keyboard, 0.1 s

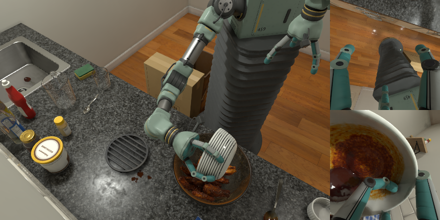R 136 640 311, 77 -5 -64, -58 -47 -66, 50, tips 0 20 118, 32 20 148, -34 24 148. L 410 514 636, 0 100 0, -99 0 -13, 142, tips 0 82 147, 71 -41 147, -71 -41 147. Camera 885, -2 77 63, 100 3 0

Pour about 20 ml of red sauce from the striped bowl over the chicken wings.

R> a5 r3 w3 k2 l3 x15
